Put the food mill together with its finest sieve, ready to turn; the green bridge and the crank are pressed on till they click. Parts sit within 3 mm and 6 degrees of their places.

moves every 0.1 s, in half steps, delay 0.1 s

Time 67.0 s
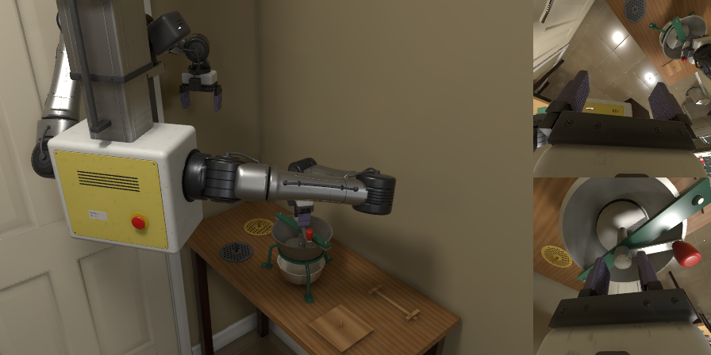C527 R526710578500600501514501401045e565646508 L448619597500600500597500474094e369555586

R473424482
R464436477
R461454474
R467472477
R474484484e500488506
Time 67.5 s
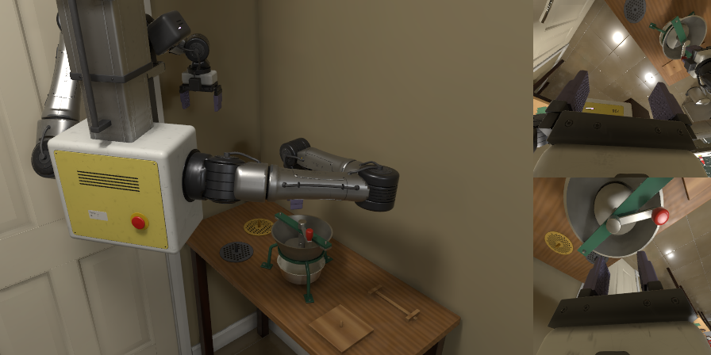C527 R518692573500600501514501401045e566641507 L448619597500600500597500474094e369555586

R486492492e499492507
R494496497
hold
hold
hold
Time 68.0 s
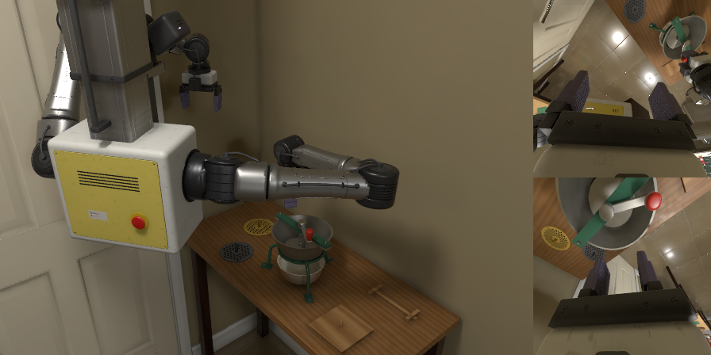C527 R515690571500600501514501401045e566640507 L448619597500600500597500474094e369555586

hold
hold
hold
hold
hold
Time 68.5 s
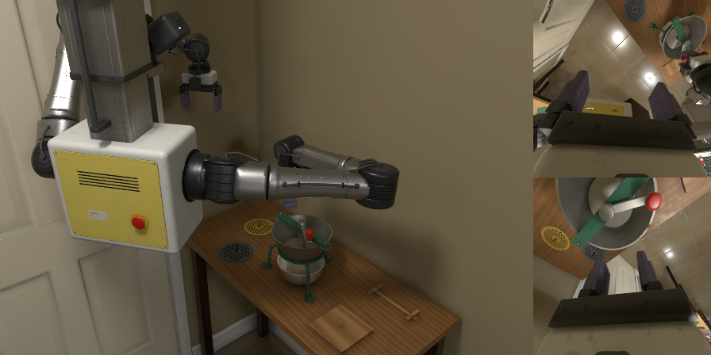C527 R515690571500600501514501401045e566640507 L448619597500600500597500474094e369555586

hold
hold
hold
hold
hold
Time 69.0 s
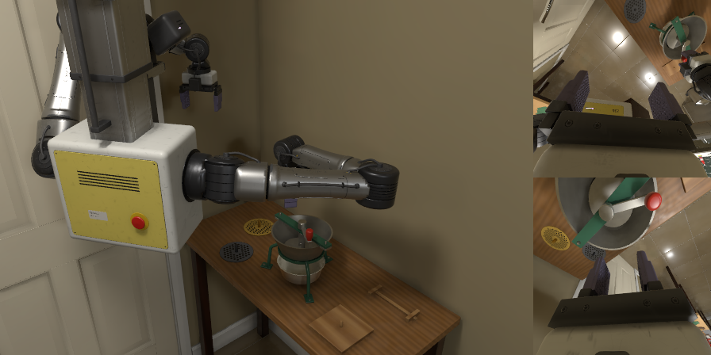C527 R515690571500600501514501401045e566640507 L448619597500600500597500474094e369555586

done
